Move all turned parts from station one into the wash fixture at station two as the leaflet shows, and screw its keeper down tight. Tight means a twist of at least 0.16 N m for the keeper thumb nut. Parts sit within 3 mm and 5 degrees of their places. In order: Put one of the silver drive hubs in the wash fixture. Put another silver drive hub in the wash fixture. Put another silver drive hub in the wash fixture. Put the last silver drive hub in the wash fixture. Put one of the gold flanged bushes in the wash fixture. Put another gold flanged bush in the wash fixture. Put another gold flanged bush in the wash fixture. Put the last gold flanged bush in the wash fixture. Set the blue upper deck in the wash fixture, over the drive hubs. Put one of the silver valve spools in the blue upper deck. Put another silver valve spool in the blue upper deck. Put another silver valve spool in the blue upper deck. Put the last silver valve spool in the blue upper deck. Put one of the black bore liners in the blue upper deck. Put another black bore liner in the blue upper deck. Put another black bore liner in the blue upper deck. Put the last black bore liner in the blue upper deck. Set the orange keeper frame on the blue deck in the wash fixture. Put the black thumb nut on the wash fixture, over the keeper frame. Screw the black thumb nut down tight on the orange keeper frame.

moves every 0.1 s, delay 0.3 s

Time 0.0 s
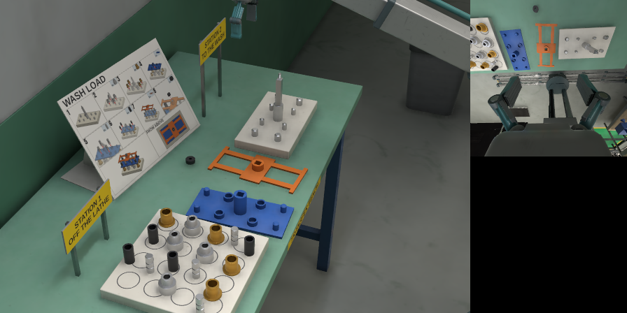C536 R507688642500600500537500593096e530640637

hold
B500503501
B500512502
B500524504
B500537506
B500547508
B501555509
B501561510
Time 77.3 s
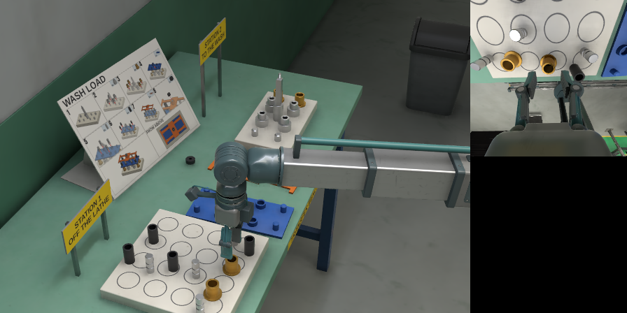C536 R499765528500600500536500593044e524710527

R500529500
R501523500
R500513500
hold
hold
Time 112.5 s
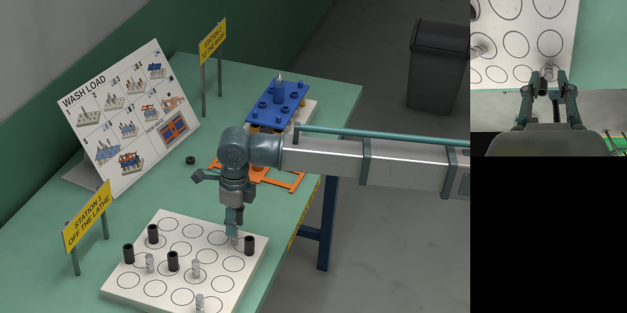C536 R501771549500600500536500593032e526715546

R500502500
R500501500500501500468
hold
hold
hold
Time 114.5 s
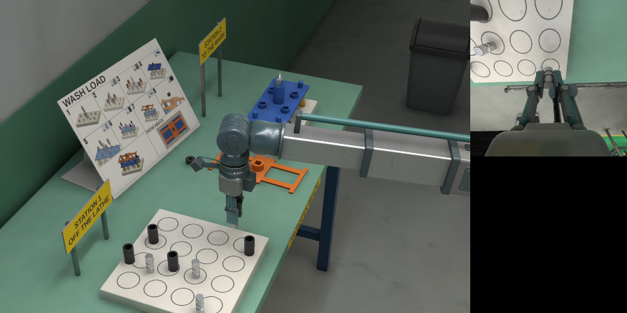C536 R501761549500600500536500593016e526706546

R503486513
R506482530
R510482546
R512484561
R514485569
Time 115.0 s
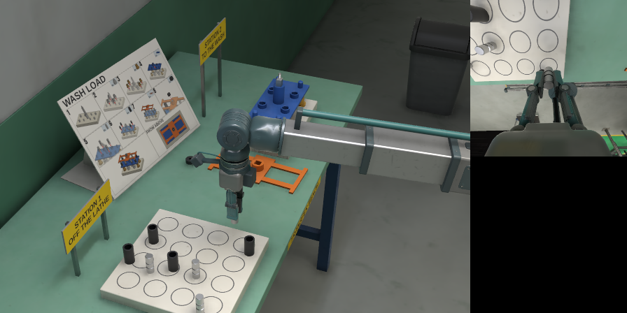C536 R501759551500600500536500593016e526705547

R515485573
R516486575
R516486575
R516486575
R516486575
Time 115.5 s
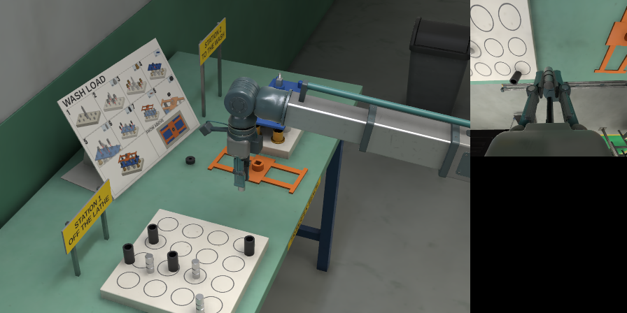C536 R506752576500600500536500593016e529699567

R515485575
R515485576
R516485575
R516486575
R516486575
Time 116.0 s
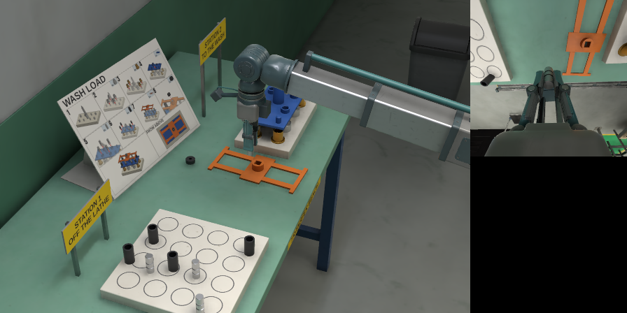C536 R511747602500600500536500593016e534694593

R515486575
R515486575
R516486575
R516486575
R516486575
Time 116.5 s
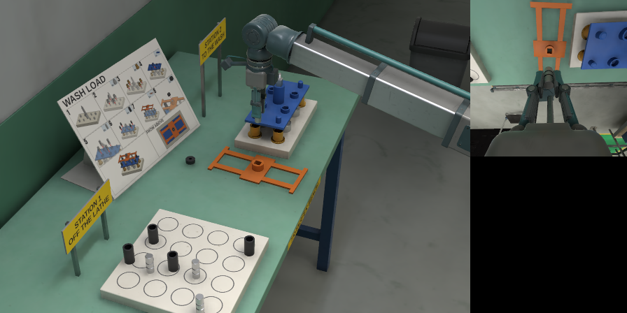C536 R517741635500600500536500593016e538689619

R516486575
R516486576
R516487575
R515493574
R515501572
